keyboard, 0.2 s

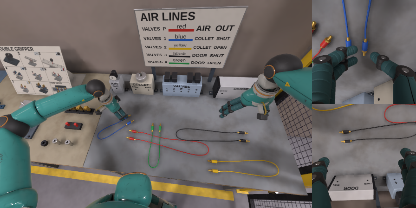R 284 522 264, 0 100 0, -99 0 12, 126, tips 0 -75 146, 12 74 147, -12 74 147. L -233 675 370, 18 98 4, -52 6 85, 23, tips 0 20 146, 12 -19 147, -12 -19 147. Base. Camera 732, -7 85 53, 100 8 0

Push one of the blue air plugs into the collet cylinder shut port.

L> f4
